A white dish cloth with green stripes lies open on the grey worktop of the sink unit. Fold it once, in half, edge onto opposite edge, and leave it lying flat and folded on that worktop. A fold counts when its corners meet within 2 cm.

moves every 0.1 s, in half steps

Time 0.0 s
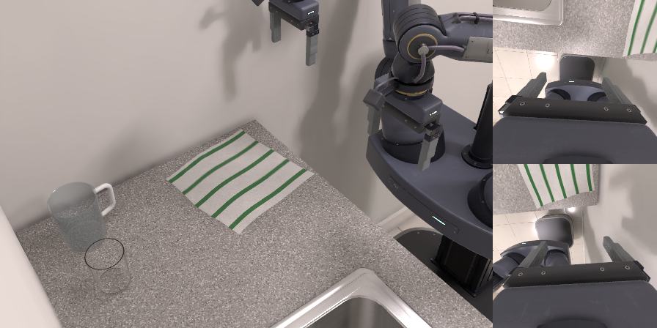C544 R514663512500600500442500581110e574618560 L557667434500600500442500581110e635615430

R502498501500500500477 L502498501500500500477
R497508497500506500500 L494504511500508500500
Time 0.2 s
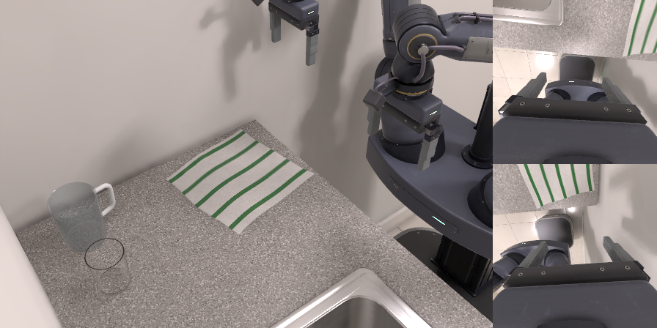C544 R514663512500600500442500582108e574618560 L557667434500600500442500582110e635615430

R490520492499516502460 L480512525500520500460
R479536488501528504465 L466524541500532500460
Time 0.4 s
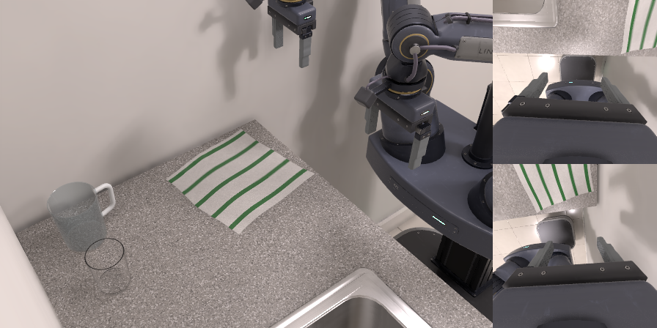C544 R513666511500600500448500586079e574618560 L554669437500600500450500586097e633616430

R471548485501538504460 L456532552500542500460
R466560483501548504471 L445540563500550500460
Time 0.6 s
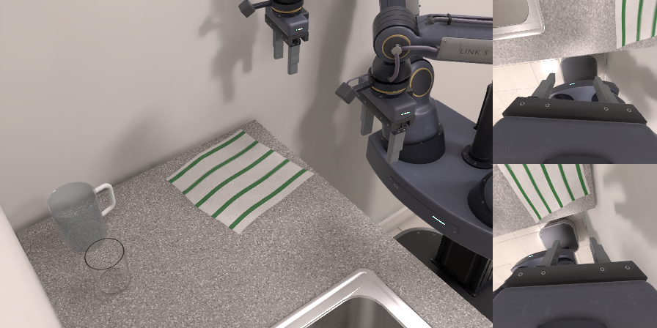C544 R509672509498600501462499592050e572618558 L549672443500600500464500593070e628616431

R461566484500554506463 L439544569500556500460
R460568488501558509500 L441548570499558502460
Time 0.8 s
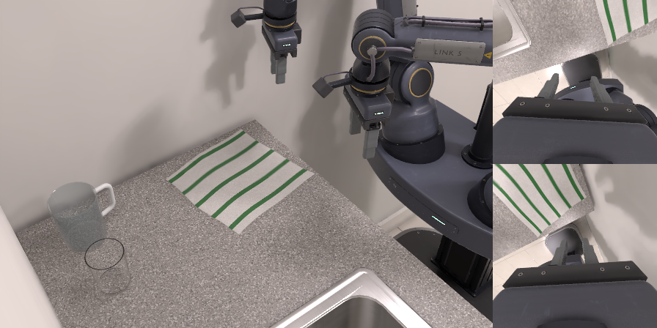C544 R505679508496600502481497598022e569618557 L542677451501600500484500599055e621617433

R459570489501562509500 L440554572501560503460
R460568494501562509500 L441556568502558501473
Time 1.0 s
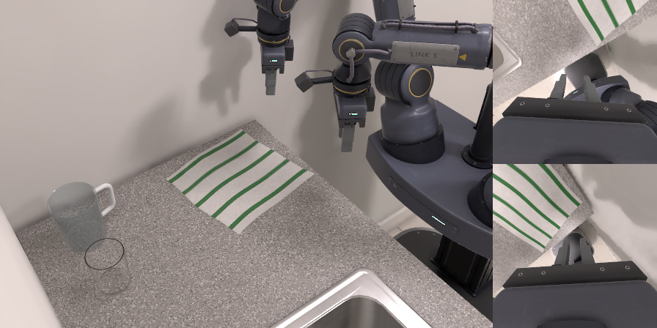C544 R500686507494600504503497600020e565618555 L536683458500600500506500600026e613619436

R458570498499564508500 L442562566500558500500
R460570500499566508500 L448568560499558502500
